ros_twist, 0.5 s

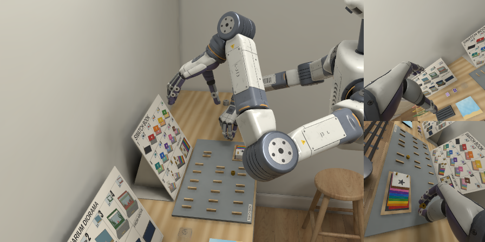R 482 -509 61, 0 0 -100, 49 87 0, 10, tips 15 33 124, 24 57 126, 6 59 125, -10 41 57, -22 41 52. L 519 247 548, 0 0 -100, -100 0 0, 96, tips 15 12 123, 21 -106 124, 4 -106 125, -13 -107 122, -28 -104 102. Base. Camera 329 1364 1015, 18 -89 -42, -98 -19 -2

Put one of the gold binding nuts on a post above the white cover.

right_twist: {linear: {x: -0.030, y: 0.047, z: 0.029}, angular: {x: 0.00, y: -0.01, z: 0.85}}
right_gripper: {position: 0.000}
right_thumb: {thumb_x: 0.000, thumb_y: -0.003, thumb_z: 0.001}
right_index: {index_x: 0.001, index_y: 0.003, index_z: 0.000}
right_middle: {middle_x: -0.001, middle_y: 0.004, middle_z: 0.002}
right_ring: {ring_x: 0.000, ring_y: 0.001, ring_z: 0.002}
right_little: {little_x: -0.001, little_y: 0.000, little_z: 0.002}
left_twist: {linear: {x: 0.000, y: 0.000, z: 0.000}, angular: {x: 0.00, y: 0.00, z: 0.00}}
left_gripper: {position: 0.096}
left_thumb: {thumb_x: 0.000, thumb_y: 0.000, thumb_z: 0.000}
left_index: {index_x: 0.000, index_y: 0.000, index_z: 0.000}
left_middle: {middle_x: 0.000, middle_y: 0.000, middle_z: 0.000}
left_ring: {ring_x: 0.000, ring_y: 0.000, ring_z: 0.000}
left_little: {little_x: 0.000, little_y: 0.000, little_z: 0.000}
cmd_vel: {linear: {x: 0.000, y: 0.000}, angular: {z: 0.000}}
